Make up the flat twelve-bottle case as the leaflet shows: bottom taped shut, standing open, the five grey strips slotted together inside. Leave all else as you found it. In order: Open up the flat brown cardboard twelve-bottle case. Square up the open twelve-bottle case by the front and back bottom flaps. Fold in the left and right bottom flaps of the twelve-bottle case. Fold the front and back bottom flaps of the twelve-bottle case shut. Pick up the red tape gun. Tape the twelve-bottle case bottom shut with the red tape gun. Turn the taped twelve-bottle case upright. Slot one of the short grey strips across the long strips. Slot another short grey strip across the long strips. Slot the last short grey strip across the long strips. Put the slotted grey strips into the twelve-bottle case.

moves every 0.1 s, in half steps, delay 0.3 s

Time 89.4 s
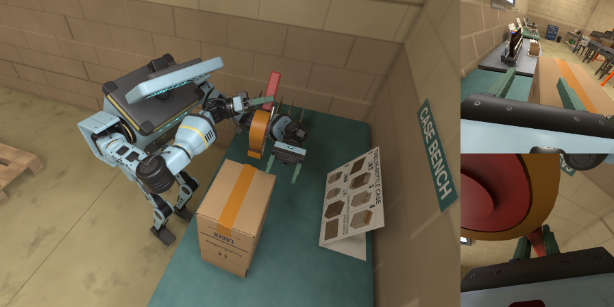C546 R541626438594468491528565571022e446663383 L547670391460514409408501540080e532699498

R468490424 L524490576521508488500
R478494447500500500500 L517490581521508488520
R491496476500500500500 L502496594523508488500
L487502608523508488500e524490572
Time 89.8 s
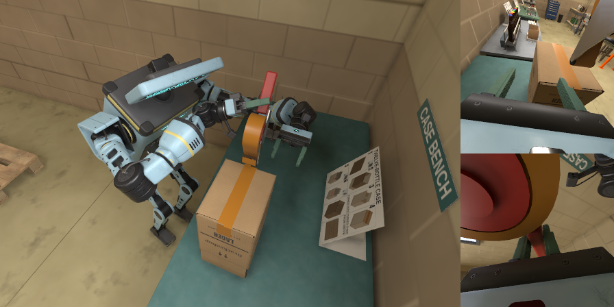C546 R534618420594467490529563572022e434660373 L553667407457532415411503546080e538692507

L472508613523508488500
L461512615523508488500
L455516613521510488500
L453516613520510490500
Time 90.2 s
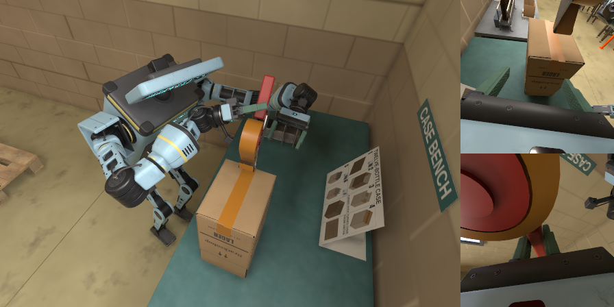C546 R532618415594467490529562573022e428661369 L551667432457551426414503552100e544688524

L453514613520508490500
L456514611520508490500
L464510591518508491500e497490565
L473508564513506494500e497488546
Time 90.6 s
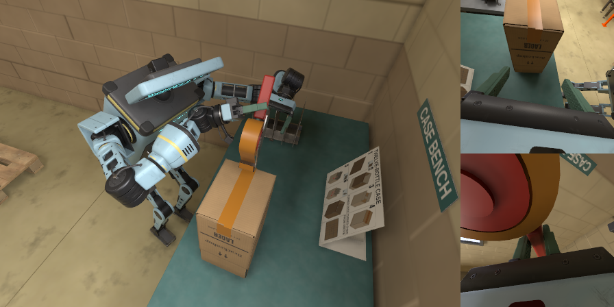C546 R532618415594467490529562573022e428661369 L543670454458564436417502556100e545690537

L485504534e498496522
L496500511502502500500e500502502
Le501500496
L498500498
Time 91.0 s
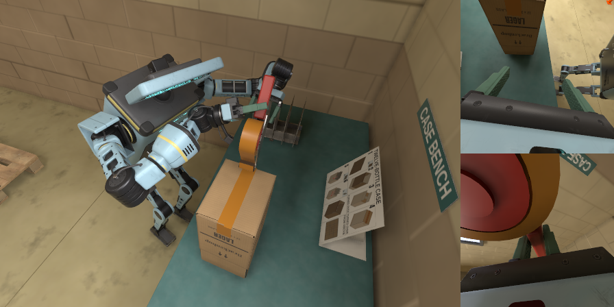C546 R532618415594467490529562573022e428661369 L536672472460574445420501560100e545689552

hold
B500502500
B499505500
B499509500
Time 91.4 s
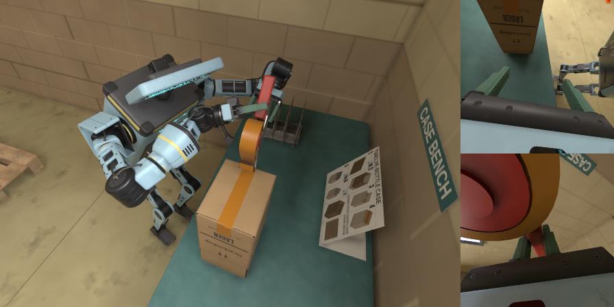C546 R532618415594467490530562573022e428661369 L535672472460574446420500560100e545689552

B498513501
B497516501
B497519501
B497522501
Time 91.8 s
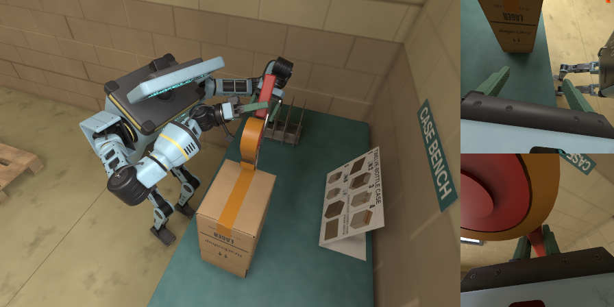C546 R533618417594467490529562573022e429661371 L537672474460574446420500560100e546689554

B497525501
B496528501
R500498502 B496530501
B495532501
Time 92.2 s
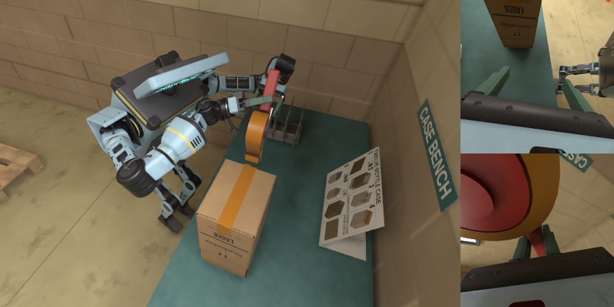C546 R538618425594467490529562573022e434661379 L541672483460574446420500560100e549689562

B495534501
B495536501
B495537502
B494537502
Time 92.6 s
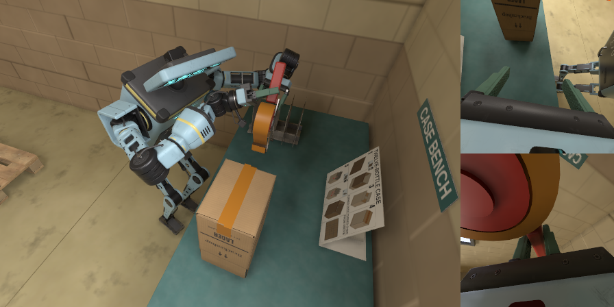C546 R544618438594467491529562573022e440661390 L548672495460574446420500559100e556689574

B494537502
B495538501
B495538501
B495537501
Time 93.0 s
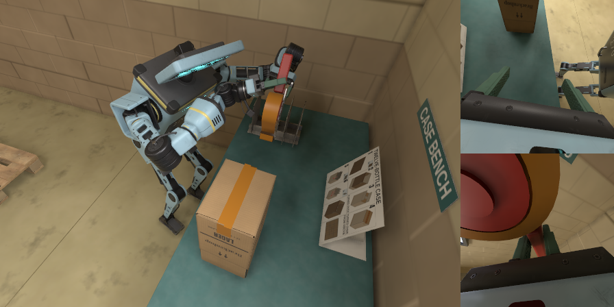C546 R553618453594467491529562573022e449661405 L556672511460574445419500559100e563689589

B495536502
B495535502
B495534501
B495531501
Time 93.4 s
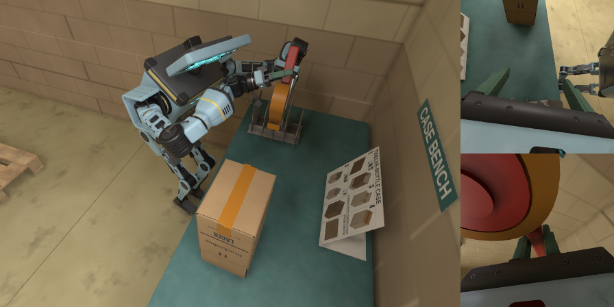C546 R562618471594467492528562573022e459661423 L565672528460574445419500559100e573689608

B495529501
B496527501
B497524501
B497521501
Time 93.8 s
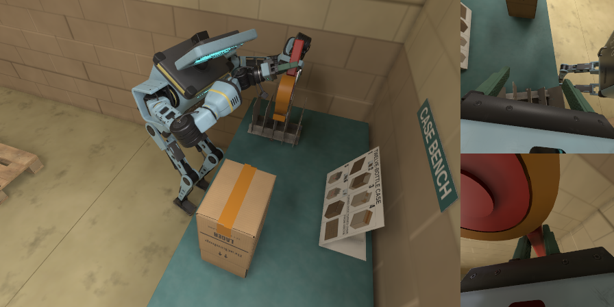C546 R568618483594467492528562573022e465661433 L571672540461574445419500558100e578689618

B497518501
B498515501
B499511500
B499507500
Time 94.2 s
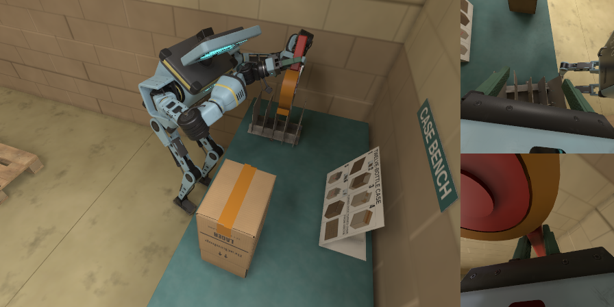C546 R573618492594467492528562573022e470661443 L576672549461574445419500558100e582689628

B499504500
hold
hold
hold
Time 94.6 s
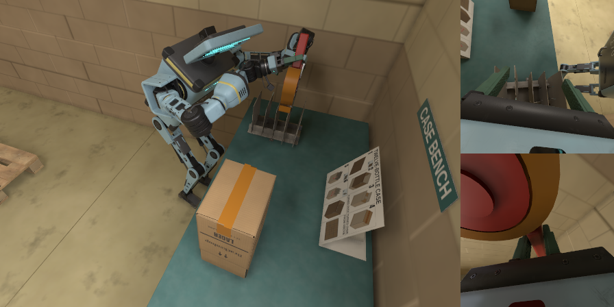C546 R576618496594467492528562573022e473661448 L578672553461574445419500558100e585689633

hold
hold
hold
R510514480513502507500
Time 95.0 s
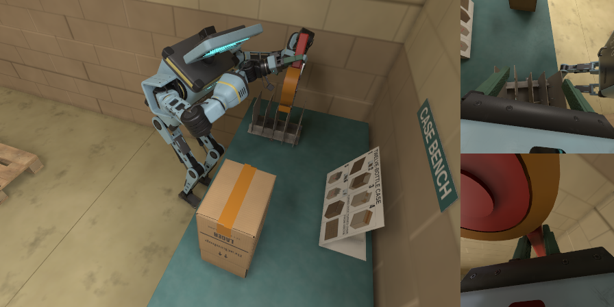C546 R575618496594467492528562573022e473661448 L577672553461574445419500558100e585689634

R521530453530502512500
R530552429547504518500
R536568411560508524500
R532576409567512523500
R525580413569514522500
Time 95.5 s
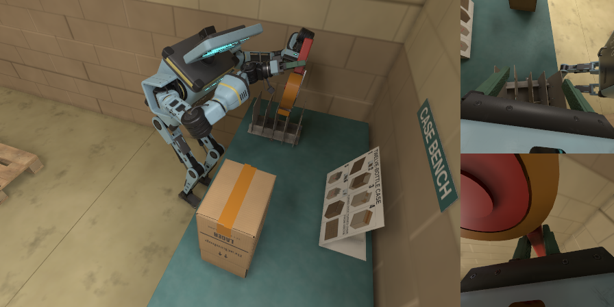C546 R578623489596475487525551583022e473663448 L577672553461574445419500558100e585689634

R518582420569516520500
R511582423568518519500
R506586428568518518500
R501588433570520516500
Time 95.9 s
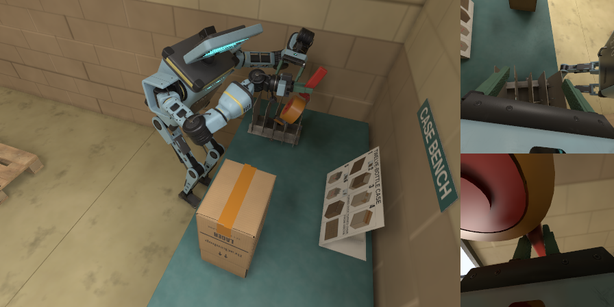C546 R585640469596502472528507596022e474671447 L577672553461574445419500558100e585689634

R496586440570524516500
R490584447568526516500
R487584453566528515500
R482582456566528515500
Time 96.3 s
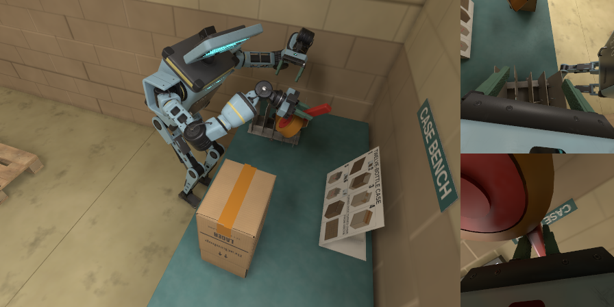C546 R586660454589531467543462582022e475679446 L577672553461574445419500558100e585689634

R479578463566530515500
R478574469567532513500
R478570477567534513500
R478564486565536513500
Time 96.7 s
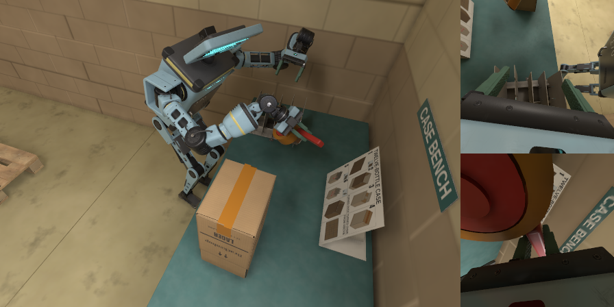C546 R582681442576559474565433536022e475687447 L577672553461574445419500558100e585689634

R481560494563538512500
R480556498563540512500
R480552500560542514500
R479550502560542516500
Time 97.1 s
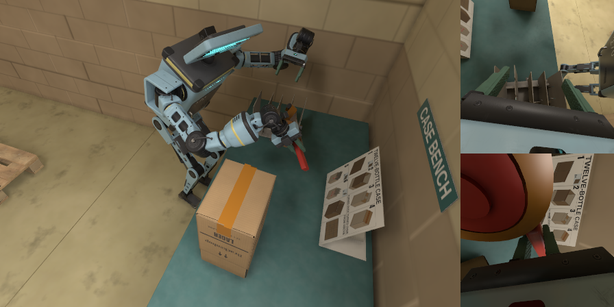C546 R578694439566574486573432489022e475692447 L577672553461574445419500558100e585689634

R484544511558544516500
R486540518556548517500
R488536520553548519500e507510507
R487536522553548521500
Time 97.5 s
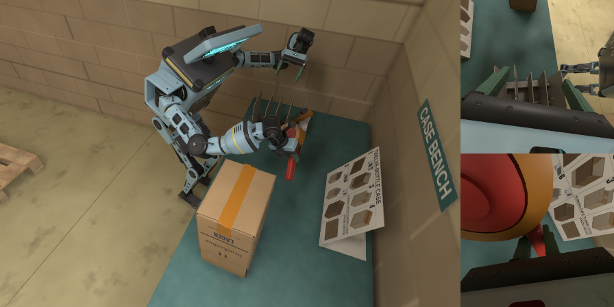C546 R574706439555583503567457439022e477696449 L577672553461574445419500558100e585689634

R491532525551550520500
R494532529549550522500
R495530534546550525500
R499528538543552529500
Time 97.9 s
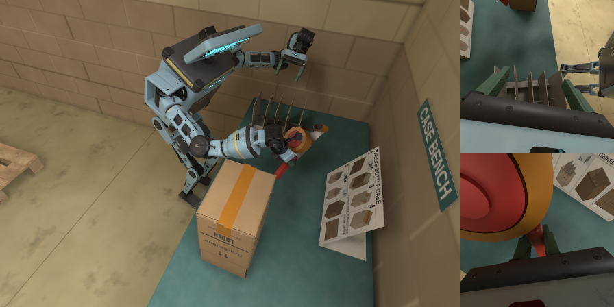C546 R572715443546587518540497409022e478699451 L577672553461574445419500558100e585689634

R498526540539552530500
R500526543537554532500
R503524545530554532500
R507522548526552534500
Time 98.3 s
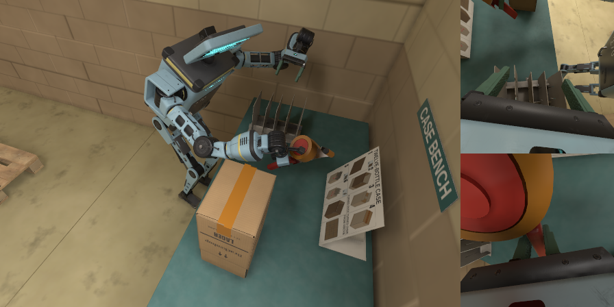C546 R571722451537587531498534406022e482703455 L577672553461574445419500558100e585689634

R506522552522552535500
R504522552520554534500
R504520552516554534500
R502520551515554536500
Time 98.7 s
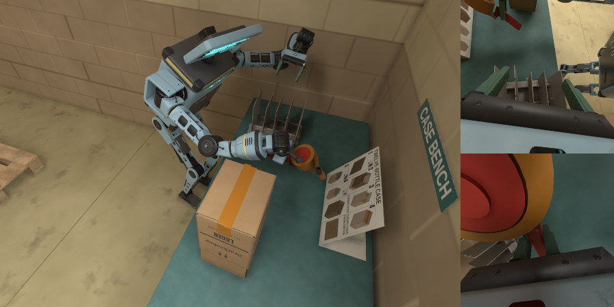C546 R572728462527588538451547426022e486706460 L577672553461574445419500558100e585689634

R502518551513554537500
R500520551511554539500
R500518553509554538500e517506526
R499516549507554536500e517508526
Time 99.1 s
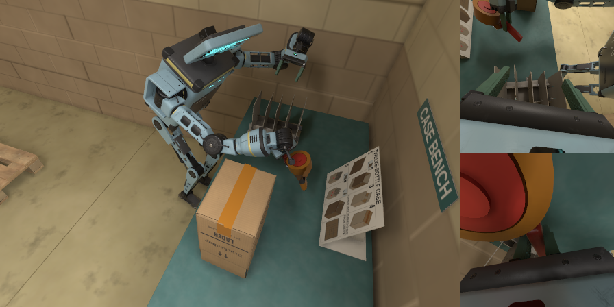C546 R572733473518590540414535461022e491709467 L577672553461574445419500558100e585689634

R500512541504544529500e514506523
R498508528502530521500e509504516
R497504514500516510500e505502505
hold
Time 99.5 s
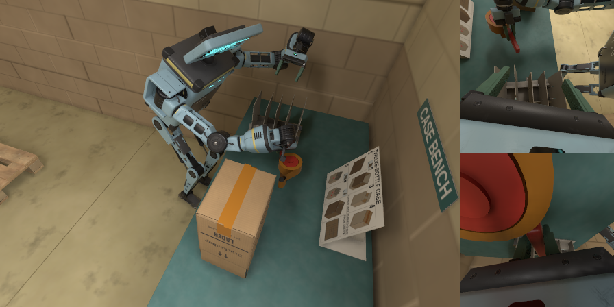C546 R572738484509590542400508502022e495711473 L577672553461574445419500558100e585689634

R500498498498500500500
R500496498498500502500
R500496500
hold
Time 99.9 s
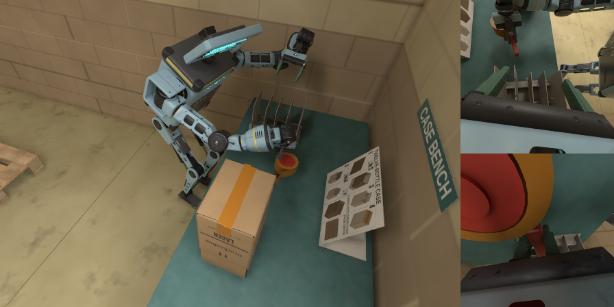C546 R572739487506590542401501513022e496712475 L577672553461574445419500558100e585689634

hold
hold
R500500498
hold
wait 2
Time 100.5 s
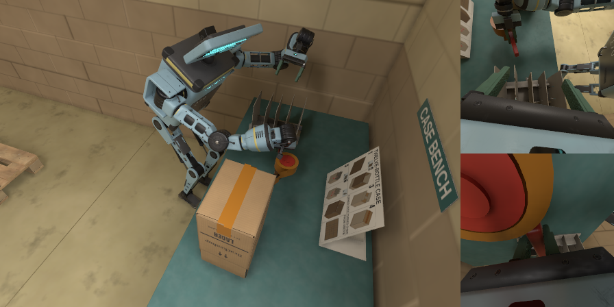C546 R572739487506590542401500513022e496711475 L577672553461574445419500558100e585689634

R500514498
R500534498
R500554500
R500566500
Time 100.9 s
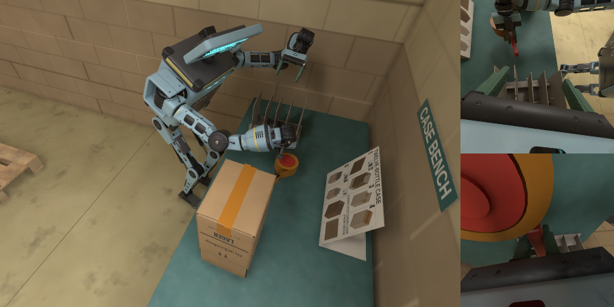C546 R572739487506590542401500513022e496711475 L577672553461574445419500558100e585689634

R500570500
R500560500
R500546500
R500532498
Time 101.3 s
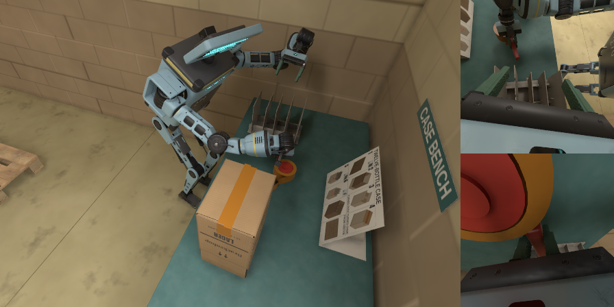C546 R572753487505590543401500513022e495716477 L577672553461574445419500558100e585689634

R500522498
R500514498
R500506500
R500504500502500500538
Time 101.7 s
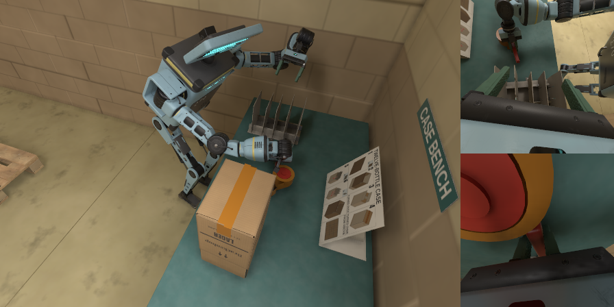C546 R572763487505590542401500513022e494719479 L577672553461574445419500558100e585689634

hold
hold
hold
hold
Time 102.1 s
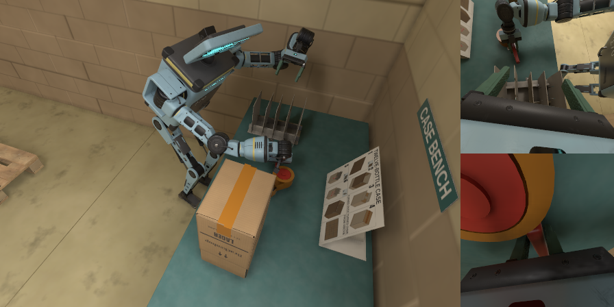C546 R572764487505591542401499513036e494719479 L577672553461574445419500558100e585689634

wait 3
R500494500 L500494500
R500480498498500498500e498490508 L500482500e498494487
R502462498e501470516 L498466502e498484481
R502450500e504456519 L498452502498500498500e496470481
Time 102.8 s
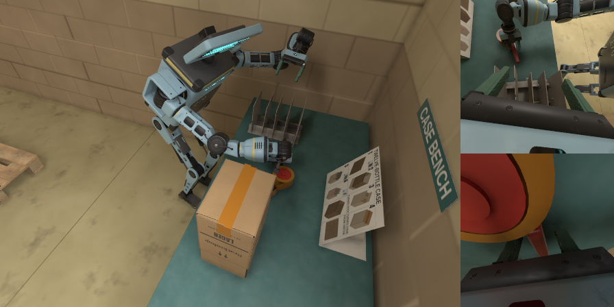C546 R572764487505591542401500513060e494719479 L577672553461574445419500558100e585689634

R500446500e504454519 L500444502e496460479
R500450498e503454517 L498450500e495462485
R500460500500500500500e503454515 L498460500e494464491
R500464500e501452515 L500464500e493464495
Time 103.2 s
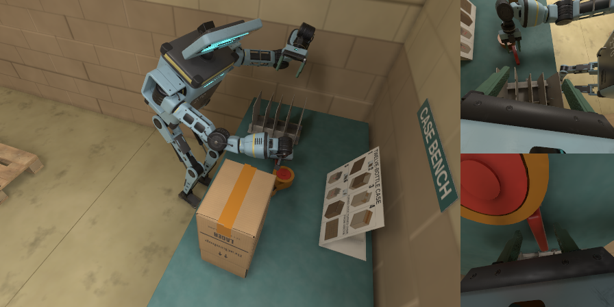C546 R573756487506591542401501513060e494714482 L577665554462574444419501558100e585685630

R502462500e501448515 L500462500e493464496
R500466500e503446515 L500466500e491466494
R498474500e502442519 L500472498e489470496
R498488502e504436521 L503484496502500502500e486476499
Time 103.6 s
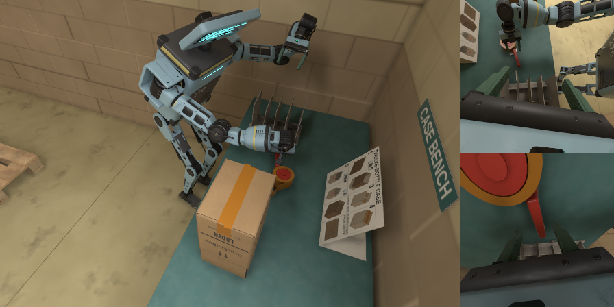C546 R573745487506591542401501513060e495700486 L577654554462574444419501558100e583675627

R497504504500500502500e505462515 L504500499e492494500
hold
L500504500
hold
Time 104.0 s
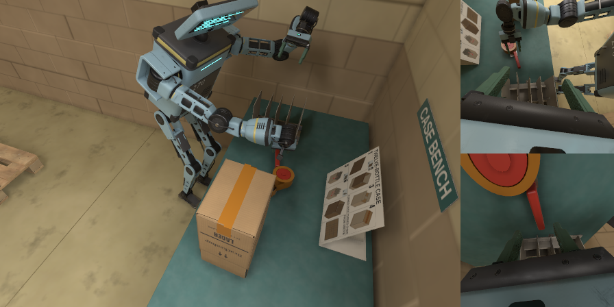C546 R572740487506591542401501513060e496688490 L577648553461574445419500558100e581670627

hold
R509480477496490487540
R515460454493478474500
R519436434487464461500
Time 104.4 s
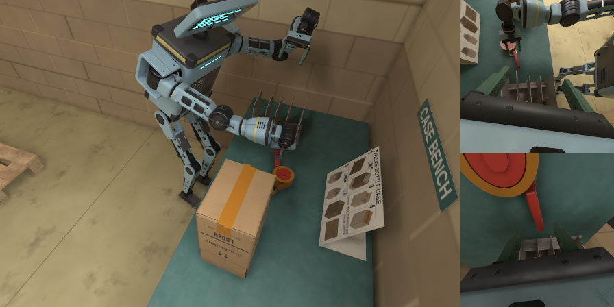C546 R572741487506591542401500513060e496689490 L577649553461574445419500558100e581671627

R521422427481452451500
R516416432478446449500
R507418442475444452500
R499422453474442456500
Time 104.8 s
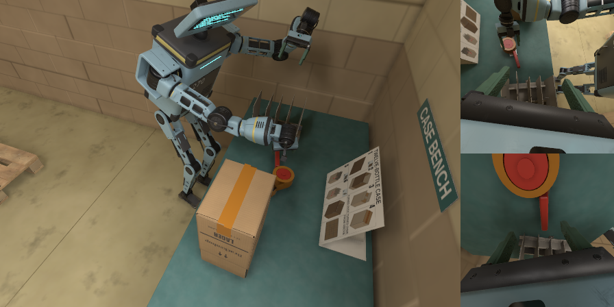C546 R575733478516591538402518496092e495688485 L577649553461574445419500558100e581671627

R493426462474440458500
R483432472476440458500
R471434480478440459500
R459434490480438457500
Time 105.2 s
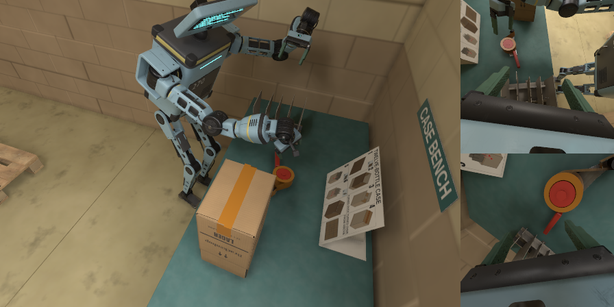C546 R577715465534588533426546452100e490687476 L577649553461574445419500558100e581671627

R447436498482438458500
R434434505484440456500e448526463
R420432513489440453500e427518447
R405426518491442451500e407510435
